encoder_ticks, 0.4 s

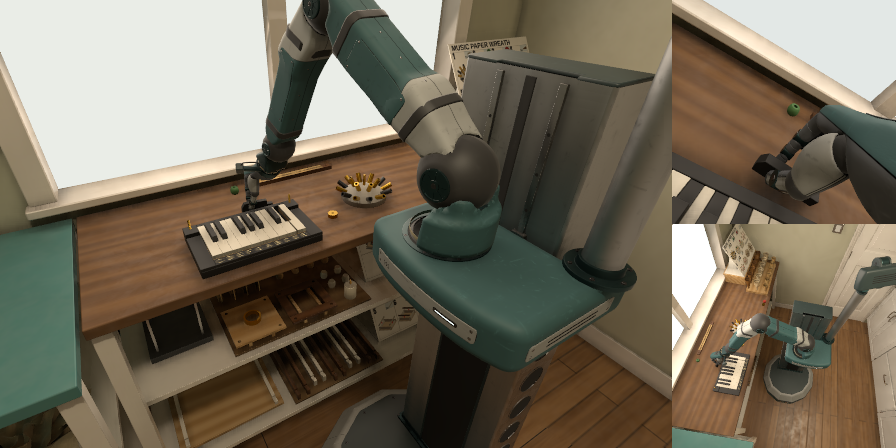R joints 79 46 106 -12 21, 198 -578 40, 23 -2 -97, -10 -99 0, 1, tips 15 35 124, 16 58 125, 6 44 69. Torso joints 648. Base. Camera 473 359 574, -43 -73 -54, -86 51 0
2948,2577,3258,1914,2288,1,15,35,124,16,58,125,6,44,69,648,0,0,2048

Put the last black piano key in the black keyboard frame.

2948,2557,3262,1929,2288,0,16,44,121,17,49,122,6,44,66,648,0,0,2048
